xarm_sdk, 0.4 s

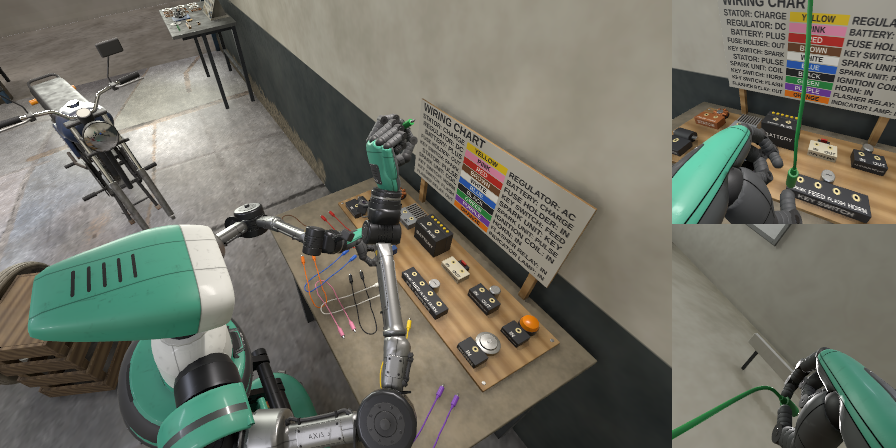R 599 27 627, 87 20 45, -49 41 77, 0, tips 16 36 105, 19 56 108, 6 45 63, -10 43 56, -22 42 51. L 566 57 201, 44 -49 -75, -81 -57 -11, 14, tips 17 -26 107, 18 -68 107, 7 -43 74, -10 -40 66, -21 -39 60. Base. Camera 224 -464 984, 26 64 -72, 89 -45 -8
right.set_servo_cartesian([598.6, 26.7, 627.1, 59.5, 27.3, 87.9])
right.set_gripper_position(0)
right.move_thumb(15.7, 35.8, 105.2)
right.move_index(18.8, 56.1, 108.3)
right.move_middle(6.5, 45.2, 62.8)
right.move_ring(-9.7, 42.9, 55.8)
right.move_little(-22.1, 42.1, 50.5)
left.set_servo_cartesian([565.8, 56.9, 201.4, -171.8, -40.9, -60.4])
left.set_gripper_position(124)
left.move_thumb(16.7, -26.4, 106.7)
left.move_index(17.6, -67.7, 107.2)
left.move_middle(6.5, -43.2, 74.0)
left.move_ring(-9.8, -40.4, 66.1)
left.move_little(-20.9, -39.5, 59.6)
base.move(0.0, 0.0, 0.0)

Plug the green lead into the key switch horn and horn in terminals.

right.set_servo_cartesian([598.2, 27.0, 627.4, 59.5, 27.4, 88.0])
right.set_gripper_position(4)
right.move_thumb(20.5, 52.4, 96.7)
right.move_index(22.7, 37.5, 94.7)
right.move_middle(6.5, 44.8, 62.7)
right.move_ring(-9.8, 42.2, 56.1)
right.move_little(-21.7, 41.7, 50.9)
left.set_servo_cartesian([574.6, 45.5, 201.6, -171.4, -41.0, -60.6])
left.set_gripper_position(125)
left.move_thumb(16.7, -26.5, 106.7)
left.move_index(17.6, -66.9, 107.1)
left.move_middle(6.5, -43.2, 74.1)
left.move_ring(-9.9, -40.4, 65.8)
left.move_little(-21.4, -39.5, 58.9)
